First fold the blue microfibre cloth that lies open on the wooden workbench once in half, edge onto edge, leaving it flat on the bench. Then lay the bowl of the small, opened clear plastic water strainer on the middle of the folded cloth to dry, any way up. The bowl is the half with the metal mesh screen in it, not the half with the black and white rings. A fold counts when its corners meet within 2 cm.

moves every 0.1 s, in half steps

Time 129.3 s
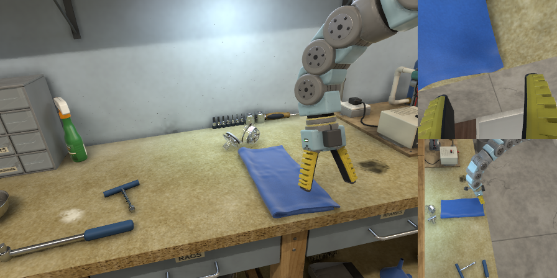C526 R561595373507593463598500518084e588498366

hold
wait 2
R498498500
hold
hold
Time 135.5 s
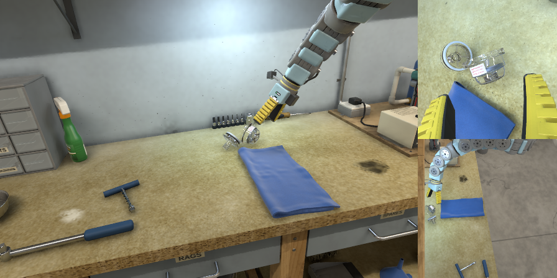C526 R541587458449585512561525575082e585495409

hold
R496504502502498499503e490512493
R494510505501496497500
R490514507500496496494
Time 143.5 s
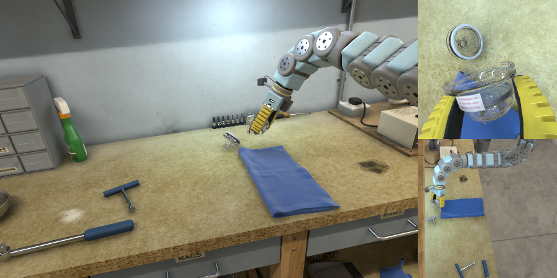C526 R536591451456589508556520581063e589532394

Re519516507
R503500492
R503500479e532522494
R506504466
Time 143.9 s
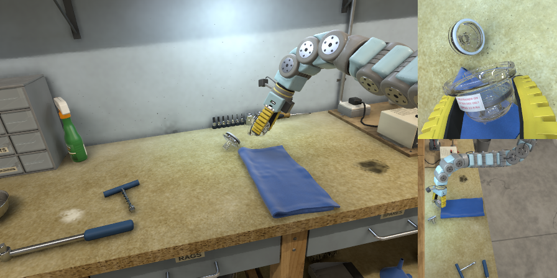C526 R536592448456589509556519581063e594536394

R505500463e544526490
R506502460
R508504456
R508504452
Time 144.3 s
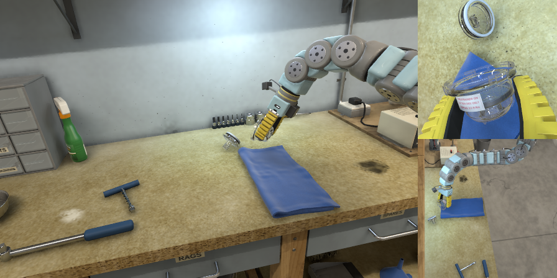C526 R538592439456589509556519581063e603541391

R509502449
R509500447
R508500446
R507502444
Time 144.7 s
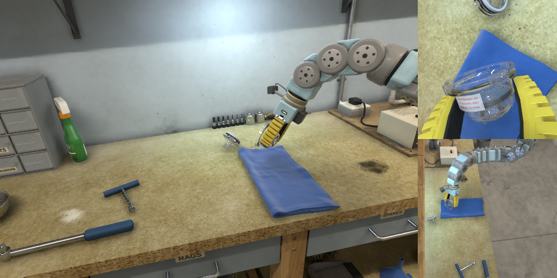C526 R539592428456589510556519581063e613543387

R508506441
R507506444e526526479
R507508444
R505510449
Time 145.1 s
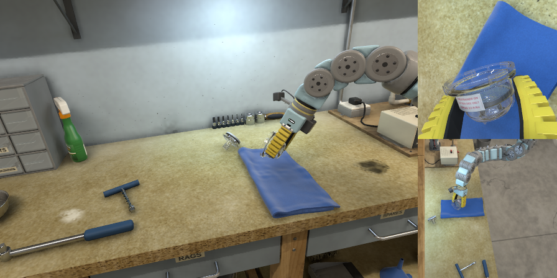C526 R541594414456589509556519581063e619547382

R506516455
R503516468e507528481
R503520479
R502526486
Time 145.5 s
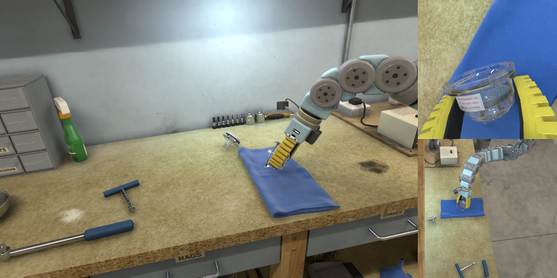C526 R542598407455589509556520581063e621552378

R503528492
R502522495
R500510500
hold
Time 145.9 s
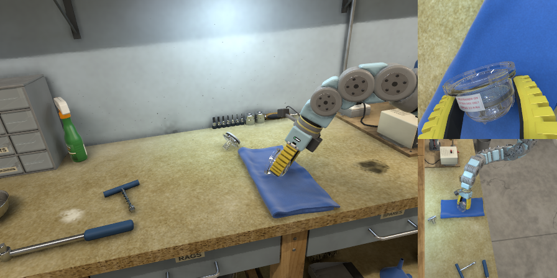C526 R542603406455589508556520581063e622554376

hold
R500500500
hold
R500500500500500500514
hold
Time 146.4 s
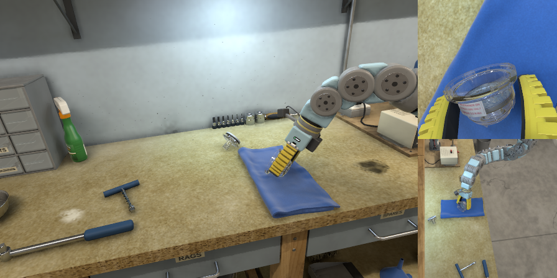C526 R542603406455589508556520581074e622554376

R500500500500500500489
hold
hold
hold
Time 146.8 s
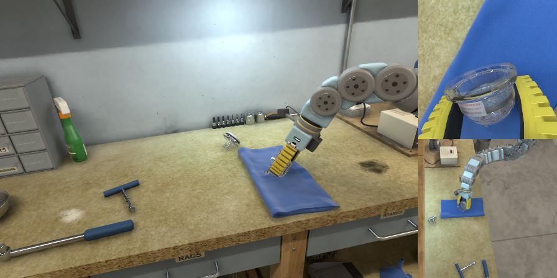C526 R542603406455589508556520581064e622554376

R500500500500500500505
hold
R500500500500500500508
hold
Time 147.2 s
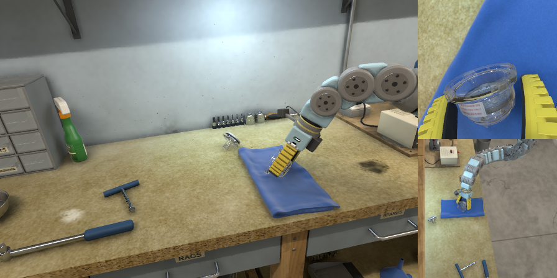C526 R542603406455589508556520581078e622554376

R500498500500500500504
R502496499
R504492500
R506486499
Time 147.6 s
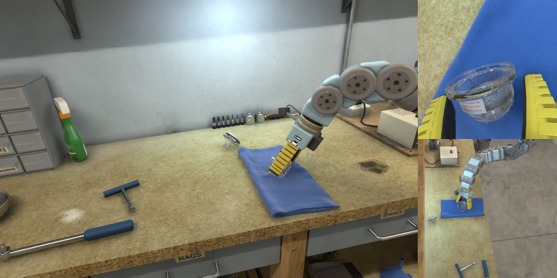C526 R543601406455589509556520581082e622554376

R508480498500500500504
R512474497
R516470497
R522466499
